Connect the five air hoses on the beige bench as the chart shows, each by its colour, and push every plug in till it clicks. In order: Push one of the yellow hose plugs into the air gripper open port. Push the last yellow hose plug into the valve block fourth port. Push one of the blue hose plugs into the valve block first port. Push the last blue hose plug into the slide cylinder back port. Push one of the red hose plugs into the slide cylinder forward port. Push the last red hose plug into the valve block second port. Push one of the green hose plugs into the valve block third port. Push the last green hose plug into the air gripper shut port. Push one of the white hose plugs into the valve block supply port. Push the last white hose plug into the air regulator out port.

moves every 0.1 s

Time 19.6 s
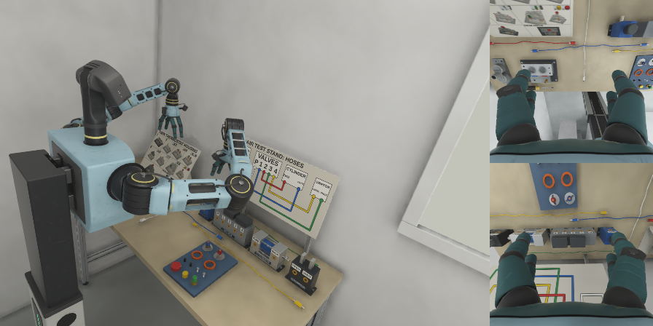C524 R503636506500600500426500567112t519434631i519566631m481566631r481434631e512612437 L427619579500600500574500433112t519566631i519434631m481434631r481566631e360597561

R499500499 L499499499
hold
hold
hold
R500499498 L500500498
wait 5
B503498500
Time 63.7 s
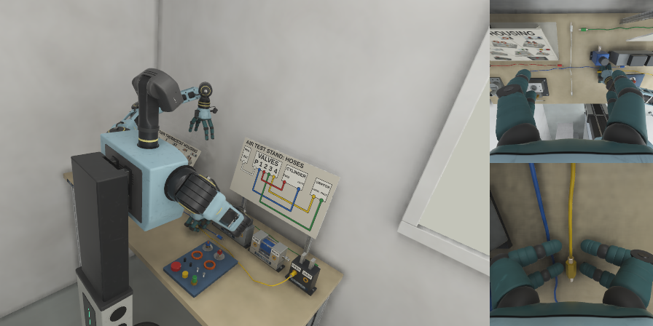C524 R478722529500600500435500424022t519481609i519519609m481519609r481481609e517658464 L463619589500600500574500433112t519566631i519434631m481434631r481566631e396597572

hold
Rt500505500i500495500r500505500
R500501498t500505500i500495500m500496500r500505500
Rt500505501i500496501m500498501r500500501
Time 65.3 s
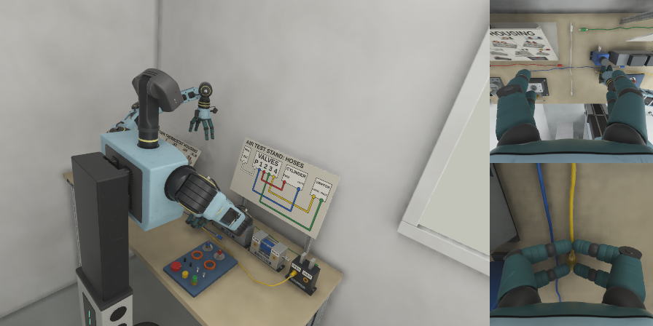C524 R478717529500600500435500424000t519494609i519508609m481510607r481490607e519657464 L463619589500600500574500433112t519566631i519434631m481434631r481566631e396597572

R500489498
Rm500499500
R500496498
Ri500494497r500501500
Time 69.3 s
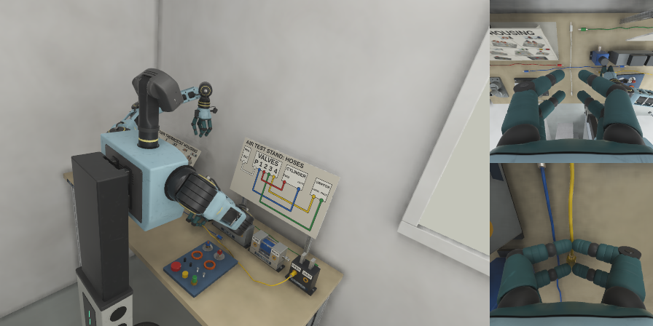C524 R478715528500600500435500424000t519494610i519508610m481509607r481492607e519656464 L463619589500600500574500433019t519517631i519483631m481483631r481518631e396597572

hold
Lt500498501i500501501m500501501
Lt500488501i500502504m500502504r500500504
Lt500469498i500504507m500504507r500495507
Lt500455489i500506507m500506507r500493507
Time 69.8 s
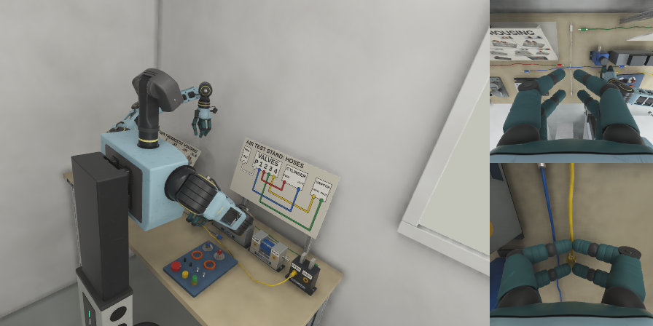C524 R478715528500600500435500424000t519494610i519508610m481509607r481492607e519656464 L463619589500600500574500433005t519504632i519484635m481484635r481517635e396597572

Lt500459484r500493505
Lt500472485
Lt500480487i500518498m500501501
Lt500485490i500518499m500502500
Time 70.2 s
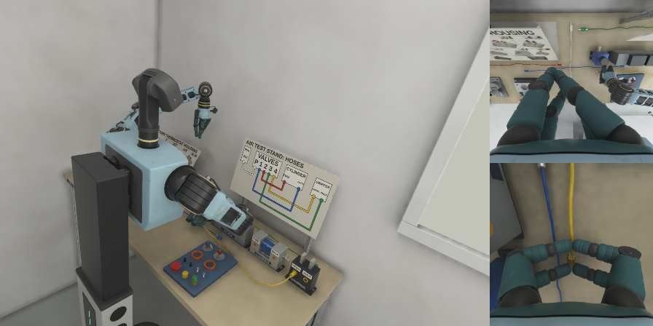C524 R478715528500600500435500424000t519494610i519508610m481509607r481492607e519656464 L463619589500600500574500433000t519480629i519470641m481488640r481511640e396597572

Lt500488492
Lt500488492i500519499r500501500
hold
Lt500487491
Lr500501500
hold
Lt500487491
Lt500486491
hold
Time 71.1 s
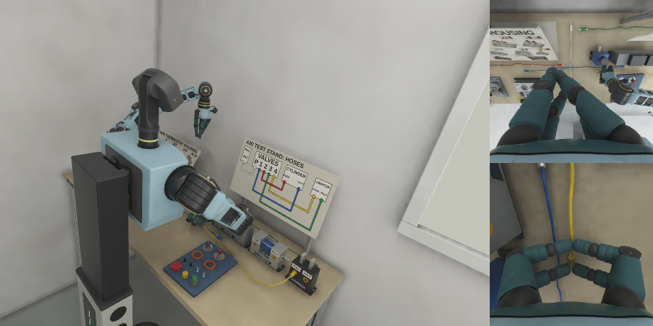C524 R478715528500600500435500424000t519494610i519508610m481509607r481492607e519656464 L463619589500600500574500433000t519482630i519471641m481490639r481512640e396597572

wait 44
Lt500503501i500494500m500494500r500506501
Lt500508503
Lt500508503i500494500m500494500r500506501
Lt500508502i500494499m500488501r500506500
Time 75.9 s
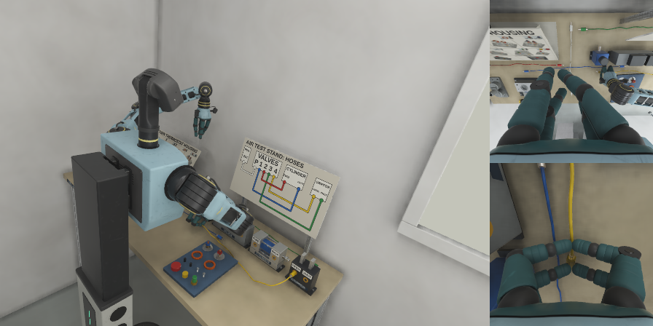C524 R478715528500600500435500424000t519494610i519508610m481509607r481492607e519656464 L463619589500600500574500433007t519489633i519466641m481484639r481517641e396597572

Lt500511503i500494499m500484501r500506500
Lt500513504i500494499m500484501r500506500
Lt500517505i500494499m500484500r500506500
Lt500518504i500494499m500485499r500506500
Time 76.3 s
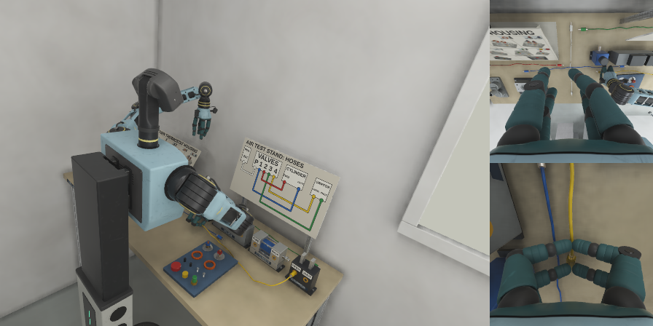C524 R478715528500600500435500424000t519494610i519508610m481509607r481492607e519656464 L463619589500600500574500433031t519506637i519459640m481465641r481524641e396597572

Lt500517503i500494499m500487499r500506500
Lt500517502i500494498m500488498r500506500
Lt500517501i500494498m500491498r500507499
Lt500517500i500494498m500493498r500506499
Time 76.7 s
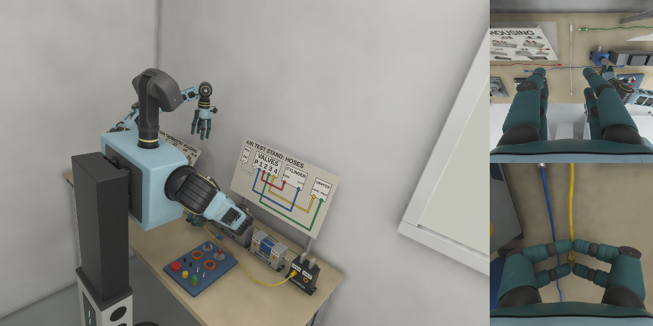C524 R478715528500600500435500424000t519494610i519508610m481509607r481492607e519656464 L463619589500600500574500433059t519528640i519452638m481452639r481531641e396597572

Lt500516499i500494498m500491497r500508499
Lt500516498i500494498m500490497r500512499
Lt500516497i500494498m500494498r500506499
Lt500516496i500494497m500493497r500506499
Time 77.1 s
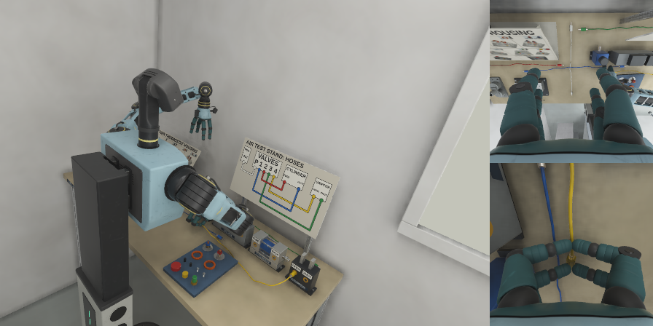C524 R478715528500600500435500424000t519494610i519508610m481509607r481492607e519656464 L463619589500600500574500433086t519548638i519446636m481443636r481540640e396597572

Lt500516495i500493497m500489496r500506498
Lt500516494i500492497m500487495r500512498
Li500491496m500487494r500514497
Lm500491495r500514496
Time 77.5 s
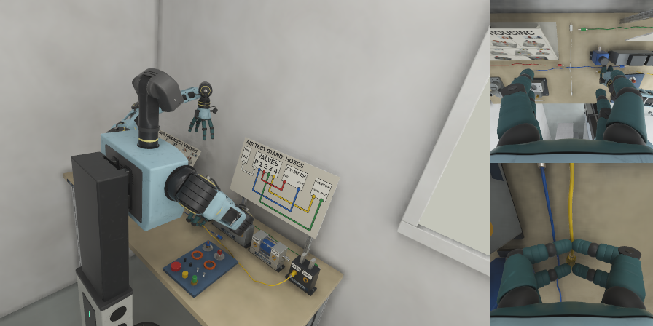C524 R478715528500600500435500424000t519494610i519508610m481509607r481492607e519656464 L463619589500600500574500433112t519565631i519437632m481429630r481552637e396597572

Lm500492495r500510497
Lm500490494r500511496
Lm500489493r500511495
Lm500490493r500510496
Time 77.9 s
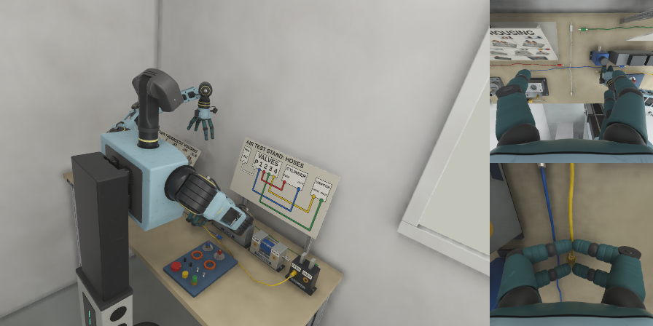C524 R478715528500600500435500424000t519494610i519508610m481509607r481492607e519656464 L463619589500600500574500433112t519566631i519434631m481419624r481565633e396597572

Lm500493494r500510495
Lr500510494
Lr500508495
Lr500510494
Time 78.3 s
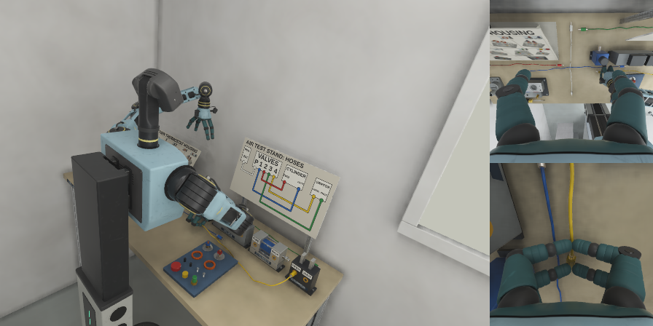C524 R478715528500600500435500424000t519494610i519508610m481509607r481492607e519656464 L463619589500600500574500433112t519566631i519434631m481413619r481576627e396597572

Lm500499500r500511492
Lr500510493
R500504499
R500508499
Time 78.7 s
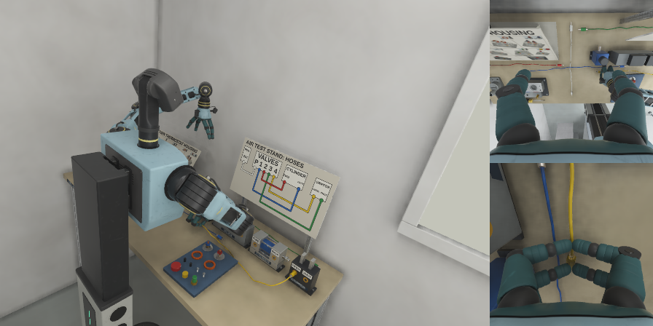C524 R478715528500600500435500424000t519494610i519508610m481509607r481492607e519656464 L463619589500600500574500433112t519566631i519434631m481412619r481586620e396597572

R500512499
R500514498
R500514498
R500514498
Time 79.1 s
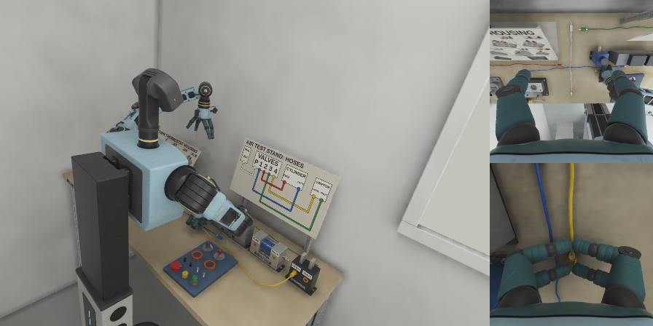C524 R478720528500600500435500424000t519494610i519508610m481509607r481492607e518657464 L463619589500600500574500433112t519566631i519434631m481412619r481587620e396597572

R500510498
hold
hold
hold
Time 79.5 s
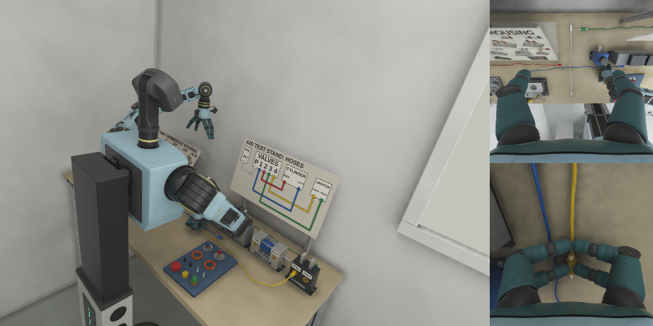C524 R478721528500600500435500424000t519494610i519508610m481510607r481490607e518657463 L463619589500600500574500433112t519566631i519434631m481412619r481587620e396597572

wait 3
Rt500500498i500499497m500501500r500500501
Rt500493499i500506499m500505502r500495502
Rt500490499i500510499m500508502r500492502
R500501499t500488500i500511500m500508502r500492502
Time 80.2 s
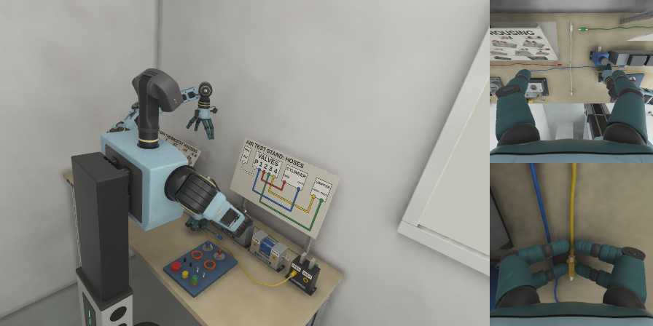C524 R478722528500600500435500424008t519488609i519512609m481514608r481486608e518658463 L463619589500600500574500433112t519566631i519434631m481412619r481587620e396597572

Rt500493500i500507500r500494501
Rr500497500
Rr500499500
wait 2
R503499497
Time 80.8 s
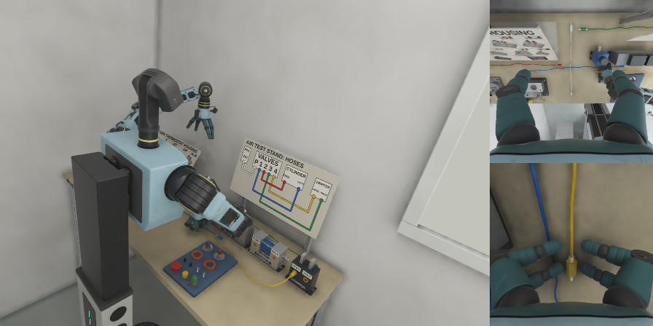C524 R478722528500600500435500424022t519481609i519519609m481519609r481481609e518658464 L463619589500600500574500433112t519566631i519434631m481412619r481587620e396597572

R505499495
R507499493
R508499492
R507500493
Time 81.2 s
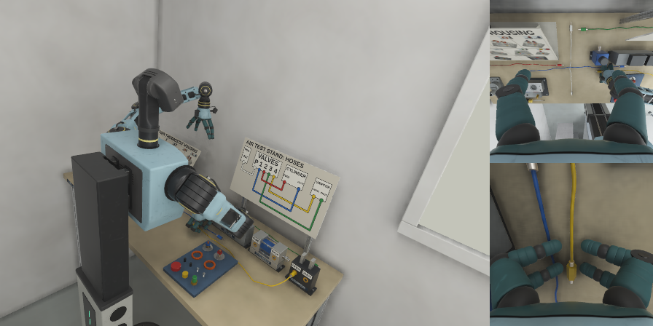C524 R480722527500600500435500424022t519481609i519519609m481519609r481481609e519658462 L463619589500600500574500433112t519566631i519434631m481412619r481587620e396597572

R506502494
hold
hold
hold
Rt500505500i500495500m500495500r500505500
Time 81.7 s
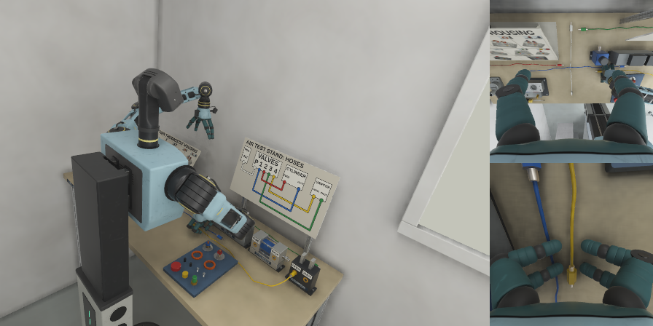C524 R481722526500600500435500424022t519481609i519519609m481519609r481481609e521658461 L463619589500600500574500433112t519566631i519434631m481412619r481587620e396597572

hold
Rt500505500i500495500m500495500r500505500
Rt500505500i500495500m500495500r500505500
Rt500505500i500495500m500495500r500505500
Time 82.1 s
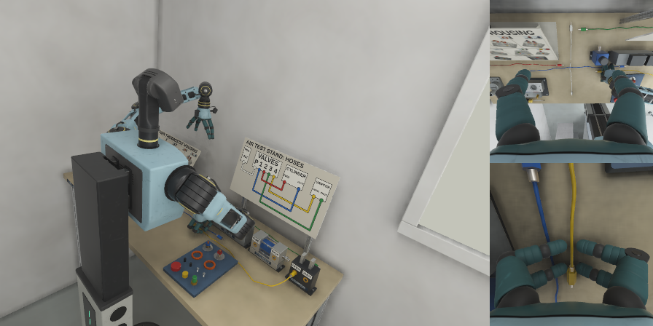C524 R481722526500600500435500424009t519488609i519513609m481513609r481487609e521658461 L463619589500600500574500433112t519566631i519434631m481412619r481587620e396597572

Rt500505500i500495500m500495500r500505500
Rt500505500i500495500m500495500r500505500
Rt500505500i500495500m500495500r500505500
Rt500505500i500495500m500495500r500505500
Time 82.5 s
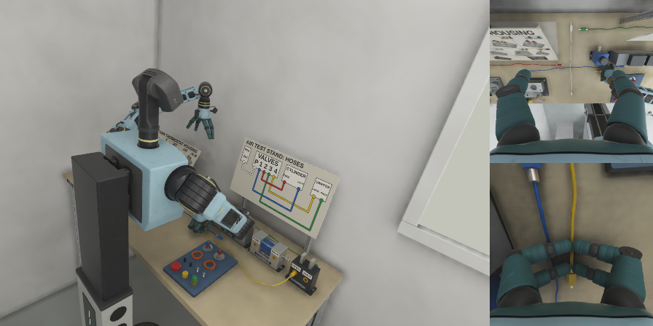C524 R481722526500600500435500424000t519493609i519508609m481508609r481492609e521658461 L463619589500600500574500433112t519566631i519434631m481412619r481587620e396597572

Rt500505500i500495500m500495500r500505500
Rt500501499i500499499m500499499r500501499
Rt500503497i500496497m500496497r500504497
Rt500504496i500494495m500494495r500506495
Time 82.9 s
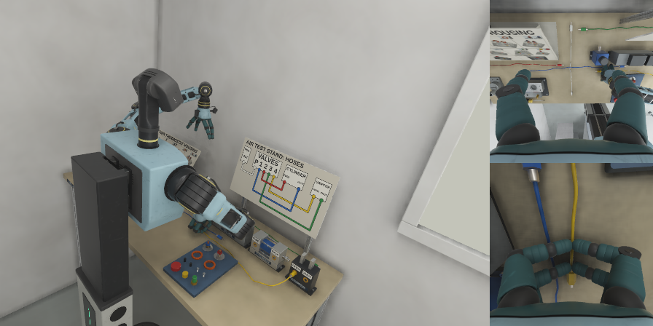C524 R481722526500600500435500424000t519494610i519508610m481508610r481492610e521658461 L463619589500600500574500433112t519566631i519434631m481412619r481587620e396597572

R500500499i500494496m500494496r500506496
R500496498
R500492498
R500489498t500504498i500495497m500495497r500505497
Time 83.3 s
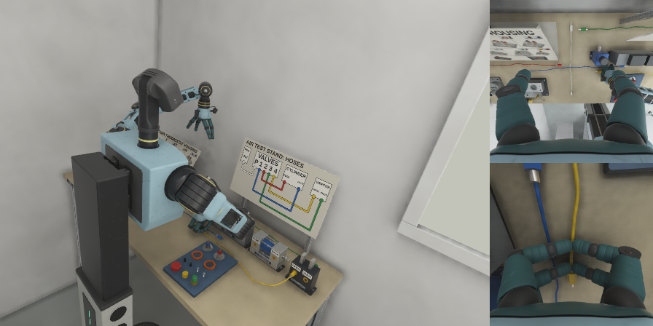C524 R481721526500600500435500424000t519494610i519508610m481507609r481493609e521658461 L463619589500600500574500433112t519566631i519434631m481412619r481587620e396597572

R500487499t500503498i500496498m500496498r500504498
R501487499
R501486499
R501486499
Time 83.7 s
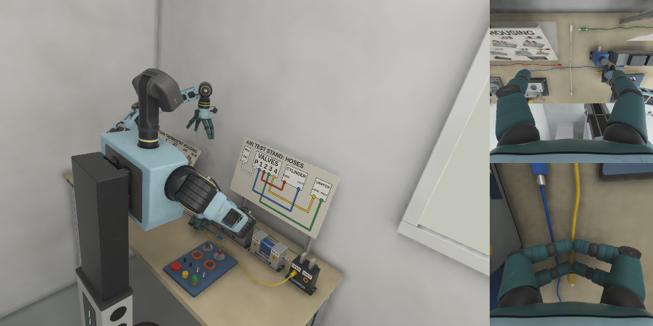C524 R481717526500600500435500424000t519494610i519508610m481508610r481493610e522657461 L463619589500600500574500433112t519566631i519434631m481412619r481587620e396597572

R500487499
R500491498
R500494498
hold
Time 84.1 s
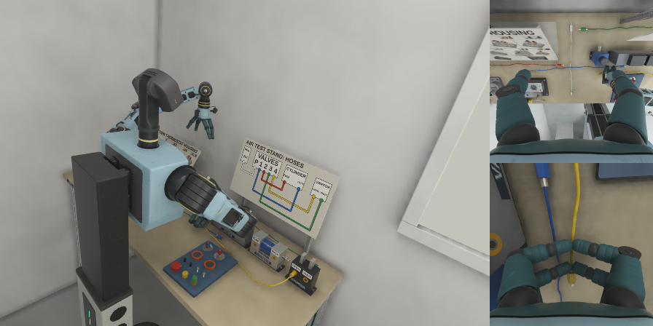C524 R481714526500600500435500424000t519494610i519508610m481508610r481493610e522656461 L463619589500600500574500433112t519566631i519434631m481412619r481587620e396597572

hold
hold
R502492497500501500500
R503483495500503500500i500495497
R506469492500506500500
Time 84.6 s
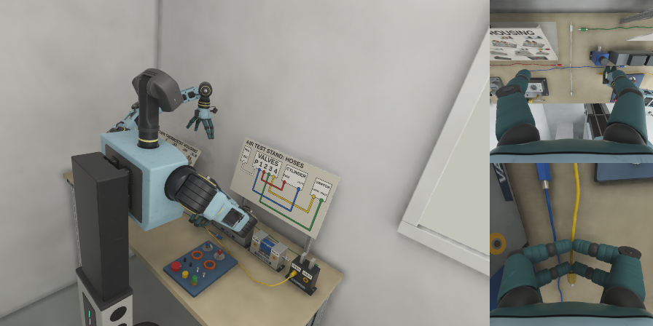C524 R482713525500600500435500424000t519494610i519508610m481508610r481493610e523655461 L463619589500600500574500433112t519566631i519434631m481412619r481587620e396597572

R509459490500508500500
R511453487500510500500t500504498m500495497r500505497
R512451485500512500500t500504497r500505496
R514451483499514500500i500494496m500494496r500506496e519482495
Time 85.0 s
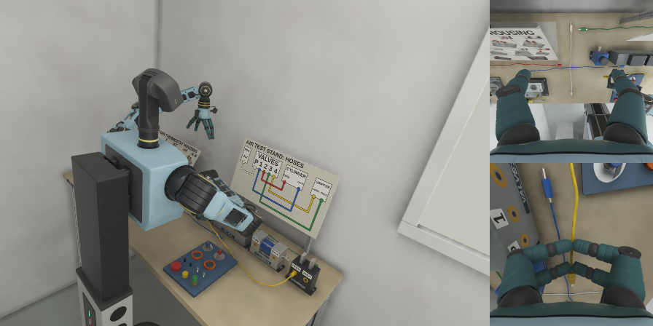C524 R485700522500600501428501431000t519494610i519508610m481508610r481493610e528652459 L463619589500600500574500433112t519566631i519434631m481412619r481587620e396597572

R517454482499516500500e524475495
R518462481499518500500e526471493
R518470481499519500500e525472491
R517477481499520500500e523474488
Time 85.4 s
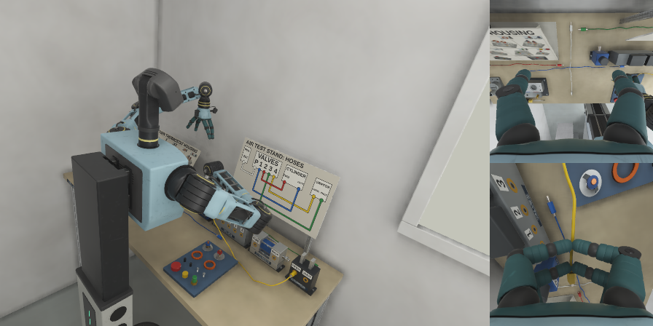C524 R490687517500600501416501445000t519494610i519508610m481507610r481493610e535645457 L463619589500600500574500433112t519566631i519434631m481412619r481587620e396597572

R517480480499521500500e522476487
R517482480499522500500e521477484
R518483480499522501500
R518485480499522501500
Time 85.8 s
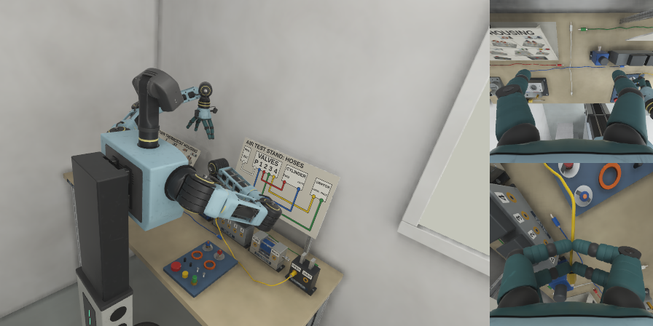C524 R495681511500600500406500465000t519494610i519508610m481507610r481493610e541638452 L463619589500600500574500433112t519566631i519434631m481412619r481587620e396597572

R519487480499522500500
R519488480500521500500e509500478
R519490481500521500500
R518491481500521500500
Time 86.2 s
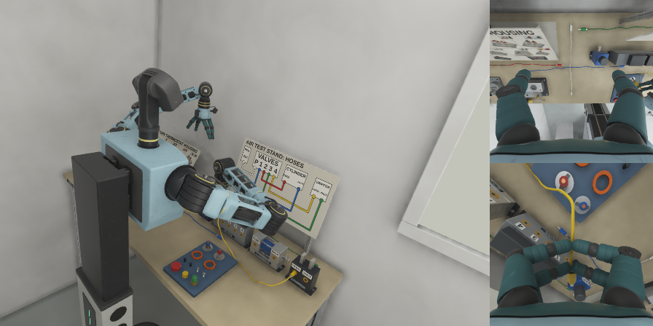C524 R500677505500600500401500487000t519494610i519508610m481507610r481493610e544637444 L463619589500600500574500433112t519566631i519434631m481412619r481587620e396597572

R518493482499521500500
R517495483499521500500i500495497m500495497r500505497
R516497485499522500500t500503498i500496498m500496498r500504498
R516500485500522499500r500504497
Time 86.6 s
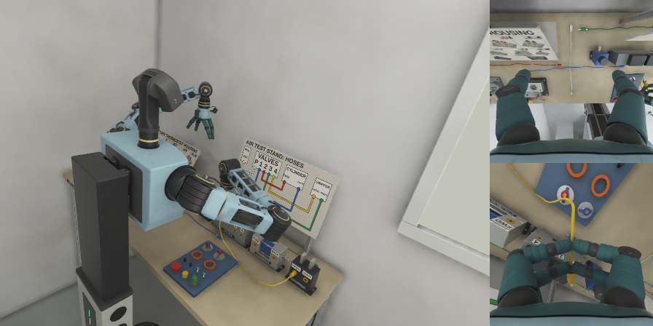C524 R506676500500600500400500510000t519494610i519508610m481507610r481493610e546637438 L463619589500600500574500433112t519566631i519434631m481412619r481587620e396597572

R515504486501522499500
R516510485501521499500m500496497
R516515486501521499500
R516521486501521499500
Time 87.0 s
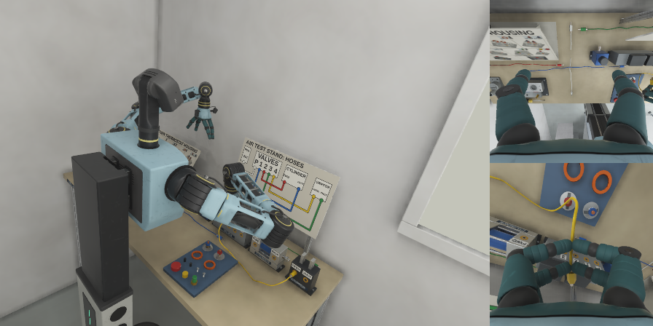C524 R510678496501600501405500533000t519494610i519508610m481507610r481493610e547637430 L463619589500600500574500433112t519566631i519434631m481412619r481587620e396597572

R515525487501521499500
R513529489502521499500
R511532491502521499500
R508535494501519499500
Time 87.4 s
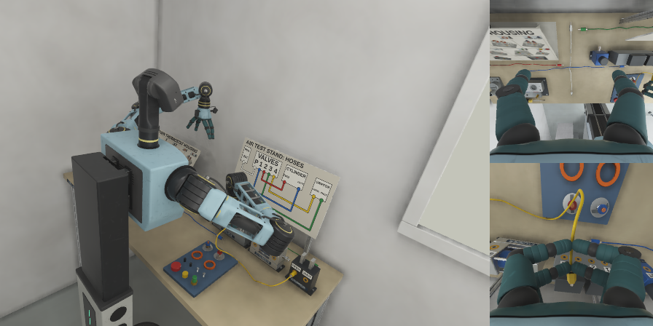C524 R515686492502600502415500553000t519494610i519508610m481507610r481493610e547639423 L463619589500600500574500433112t519566631i519434631m481412619r481587620e396597572

R505539497501517500500
R503544499501512500500i500495497
R502547500501508499500r500505497
R502544501501505499500t500504497i500494496m500495496r500505496
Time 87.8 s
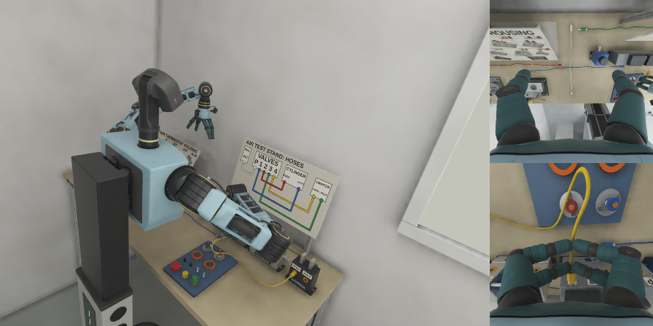C524 R516699492502600502424500565000t519494610i519508610m481507610r481493610e545643421 L463619589500600500574500433112t519566631i519434631m481412619r481587620e396597572

R501536501
R500523501
hold
hold
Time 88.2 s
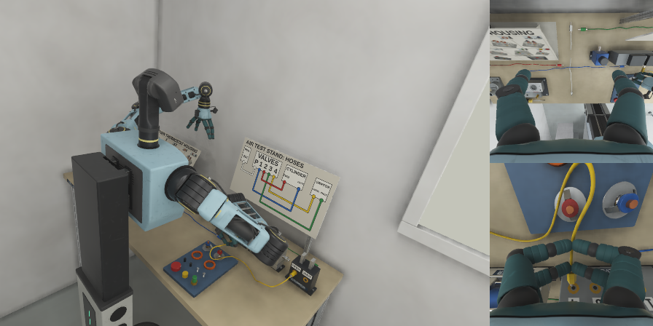C524 R517708493503600502426500567000t519494610i519508610m481507610r481493610e543646421 L463619589500600500574500433112t519566631i519434631m481412619r481587620e396597572

Ri500495497m500496497r500504497
Rt500503498m500497498
hold
hold
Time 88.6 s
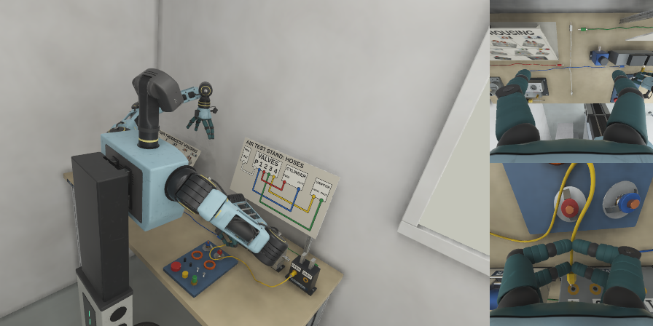C524 R517709493503600503426500567000t519494610i519508610m481507610r481493610e543646420 L463619589500600500574500433112t519566631i519434631m481412619r481587620e396597572

R501499501
R502499503
R502499506
R502499506
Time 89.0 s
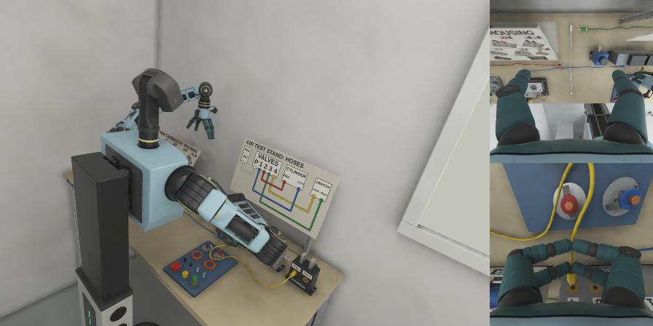C524 R517709494503600503426500567000t519494610i519508610m481507610r481493610e543646421 L463619589500600500574500433112t519566631i519434631m481412619r481587620e396597572

R502499505
hold
hold
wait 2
R500500500
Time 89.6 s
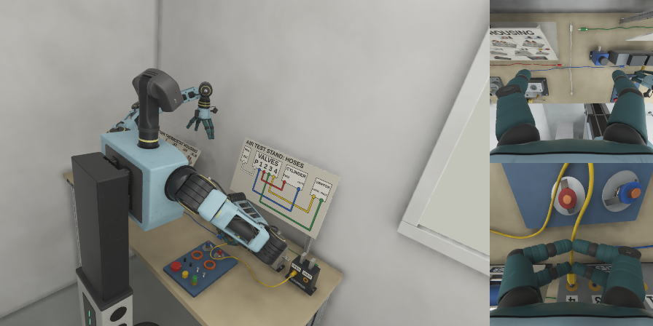C524 R518709495503600503426500567000t519494610i519508610m481507610r481493610e543646422 L463619589500600500574500433112t519566631i519434631m481412619r481587620e396597572

R501500501
R501499502
R502499503
R502499503
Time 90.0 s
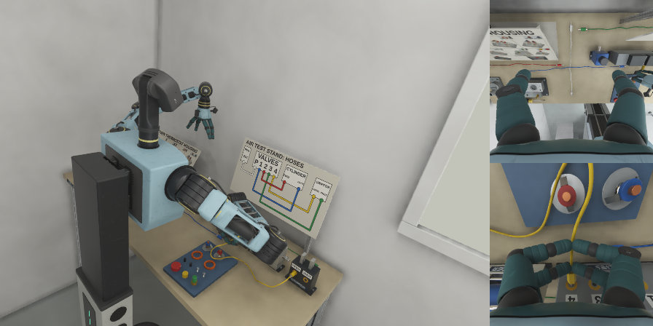C524 R518709496503600503426500567000t519494610i519508610m481507610r481493610e543646423 L463619589500600500574500433112t519566631i519434631m481412619r481587620e396597572

R503499503
R503499503
R503499503
hold
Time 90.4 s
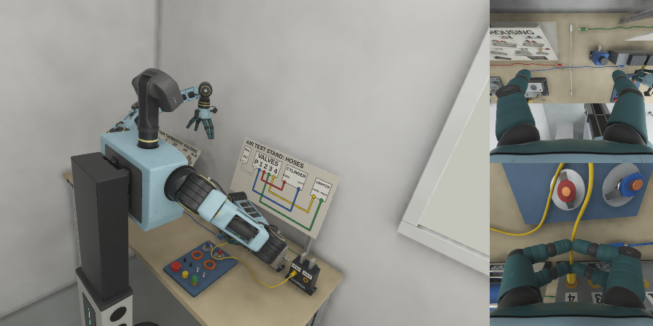C524 R519708496503600503426500567000t519494610i519508610m481507610r481493610e543646423 L463619589500600500574500433112t519566631i519434631m481412619r481587620e396597572

Rm500496497
hold
Rt500504497m500495497r500505497
Ri500494496r500505496
hold
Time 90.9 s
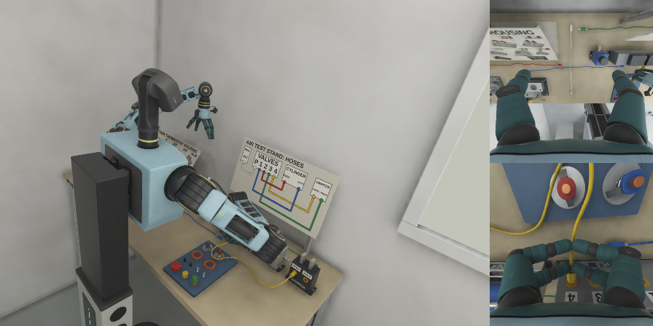C524 R519708497503600503426500567000t519494610i519508610m481507610r481493610e543646424 L463619589500600500574500433112t519566631i519434631m481412619r481587620e396597572

Rt500505497i500493496m500494496r500506496
R501500501t500506496i500491494m500491494r500509494
R502500502t500506495i500490493r500509493
R503500503
R503499504t500506495m500492494
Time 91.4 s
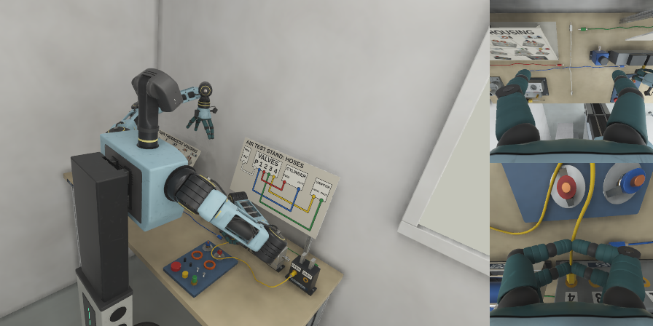C524 R519709497503600503426500567000t519495610i519508610m481506609r481494609e543647424 L463619589500600500574500433112t519566631i519434631m481412619r481587620e396597572

R504499504
R504499505
R505499505
R505499506
